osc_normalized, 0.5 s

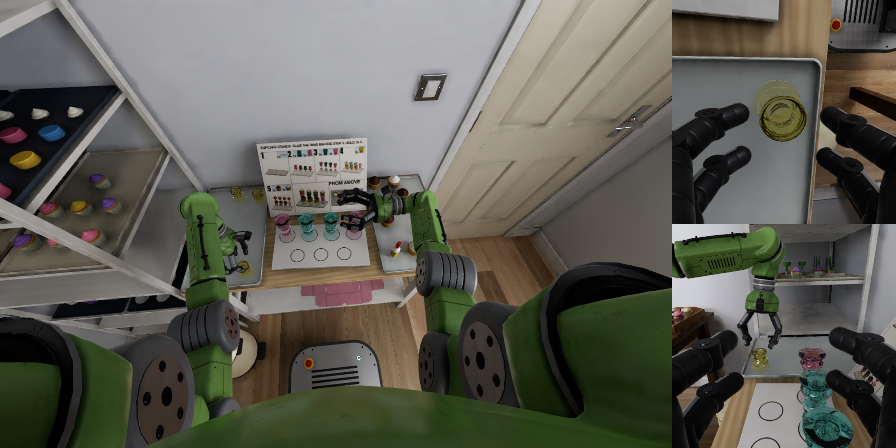R 519 -70 240, 0 100 0, 100 0 0, 66, tips 19 -41 146, 18 41 147, -18 41 146, -18 -41 147. L 444 295 98, -14 -6 -99, -99 1 14, 51, tips 18 34 146, 18 -34 147, -18 -34 147, -18 34 147. Base. Camera 103 -7 803, 54 -5 -84, -9 -100 0

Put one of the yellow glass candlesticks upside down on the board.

[0.000, 0.000, 0.000, 0.000, 0.000, 0.000, -0.05, 0.000, 0.000, 0.000, 0.000, 0.000, 0.000, 0.000, 0.000, 0.000, 0.000, 0.000, 0.000, 0.001, -0.001, -0.057, 0.004, 0.001, 0.008, 0.19, 0.000, 0.000, 0.000, 0.000, 0.000, 0.000, 0.000, 0.000, 0.000, 0.000, 0.000, 0.000, 0.000, 0.000, 0.000]
